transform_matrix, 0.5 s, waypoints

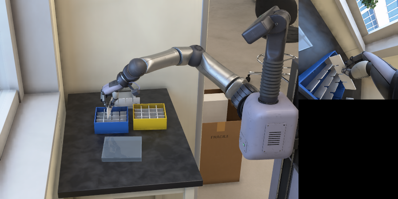R 604 -213 99, 9 -20 -98, 100 -1 9, 0, tips 14 35 104, 20 44 105, 6 43 105, -8 36 46. Base. Camera 559 1257 845, -7 -89 -44, -100 8 0
matrix: 0.026 0.996 0.089 0.604 0.979 -0.008 -0.202 -0.213 -0.201 0.093 -0.975 0.099; gripper: 0.000; thumb: 0.014 0.035 0.104; index: 0.020 0.044 0.105; middle: 0.006 0.043 0.105; ring: -0.008 0.036 0.046
base: 0.000 0.000 0.000

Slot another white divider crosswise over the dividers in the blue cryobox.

matrix: 0.003 0.995 0.101 0.603 0.971 0.021 -0.238 -0.213 -0.239 0.098 -0.966 0.095; thumb: 0.014 0.061 0.089; index: 0.017 0.032 0.099; middle: 0.003 0.028 0.095
